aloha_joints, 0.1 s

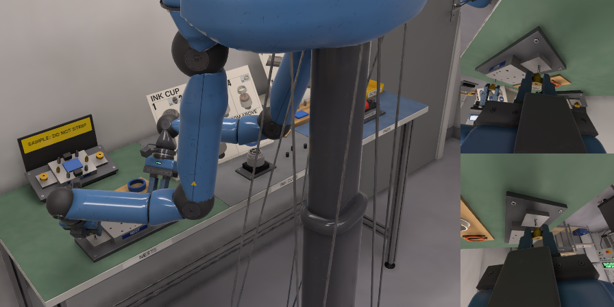R joints -29 12 79 35 -86 99, 414 120 62, -19 55 -81, -94 -34 0, 23. L joints 37 1 94 35 -95 90, 444 329 62, 33 -48 -82, 82 57 0, 23. Torso joints 834. Base. Camera -652 948 968, 58 -64 -50, -76 -65 -5
[0.647, 0.019, 1.635, 0.619, -1.662, 1.578, 0.25, -0.515, 0.218, 1.382, 0.610, -1.493, 1.726, 0.25, 0.834, 0.000, 0.000, 0.000]

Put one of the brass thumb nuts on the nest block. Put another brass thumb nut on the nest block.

[0.647, 0.022, 1.625, 0.619, -1.657, 1.575, 0.00, -0.515, 0.221, 1.371, 0.610, -1.486, 1.722, 0.01, 0.834, 0.000, 0.000, 0.000]
